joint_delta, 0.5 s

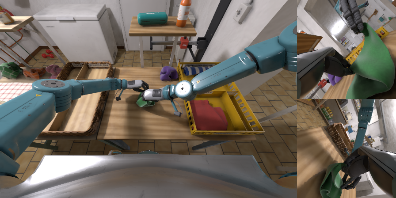R joints 107 24 -137 117 -22 -21 92, 415 4 127, 36 22 -91, 5 97 26, 0, tips 15 43 122, 20 55 125, 4 51 123. L joints 71 20 -111 50 16 50 51, 526 12 59, 8 -65 -76, -9 75 -65, 0, tips 15 -37 126, 22 -52 126, 5 -46 124. Torso joints 340. Base. Head 0 57. Camera 127 0 582, 54 0 -84, 0 -100 0

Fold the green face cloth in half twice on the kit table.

R462523522441500541515500t502510496i500492497m500500499 L489563537598531352472500t501483494i498513495m500501500 B500500500
